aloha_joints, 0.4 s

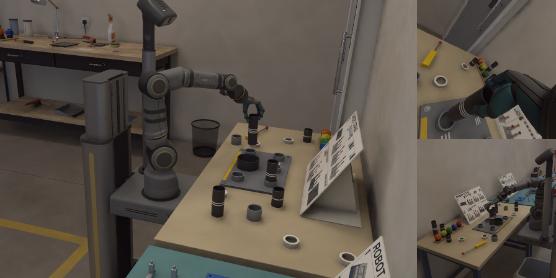R joints -33 -14 16 113 -8 32 15, 339 326 178, 16 13 -98, 75 62 21, 34, tips 13 14 104, 18 60 105, 3 60 105. Torso joints 355. Base. Camera 585 -1310 701, -24 90 -36, 96 28 5
[-0.578, -0.236, 0.274, 1.966, -0.134, 0.563, 0.263, 0.42, 0.013, 0.014, 0.104, 0.018, 0.060, 0.105, 0.003, 0.060, 0.105, 0.355, 0.000, 0.000, 0.000]

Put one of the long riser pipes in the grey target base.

[-0.576, -0.218, 0.278, 1.957, -0.140, 0.582, 0.263, 0.23, 0.014, 0.031, 0.101, 0.017, 0.051, 0.103, 0.004, 0.054, 0.104, 0.355, 0.000, 0.000, -0.001]
